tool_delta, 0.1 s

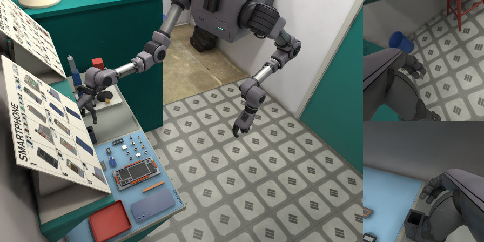R -391 893 788, 24 87 -44, -88 -1 -48, 56, tips 15 12 124, 24 82 126, 5 83 125, -11 40 66, -27 38 59. L 379 1028 911, 31 94 16, 73 -34 60, 79, tips 15 0 124, 25 -93 125, 5 -94 126, -11 -40 66, -27 -38 59. Base. Camera 1857, 4 73 68, 100 -5 0

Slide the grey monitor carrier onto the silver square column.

R497500509500500500501t500500500i500500500m500500500r500500500l500500500 L500500500500500500501t500500500i500499500m500500500r500499499l500500500 B500500500
